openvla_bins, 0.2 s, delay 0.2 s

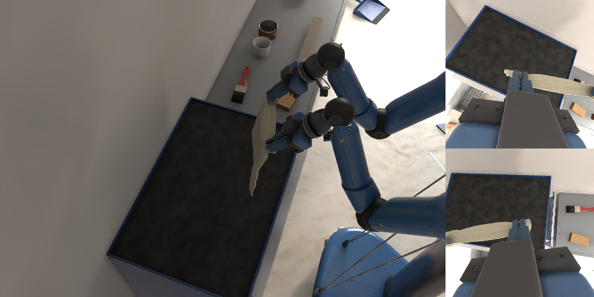R 153 -166 1270, -64 38 67, 8 -83 55, 3. L 139 -9 1167, -68 36 65, 8 -84 54, 7. Camera 2212, 0 -55 -84

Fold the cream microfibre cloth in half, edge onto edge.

112 133 137 128 128 128 0 112 132 137 128 128 128 15
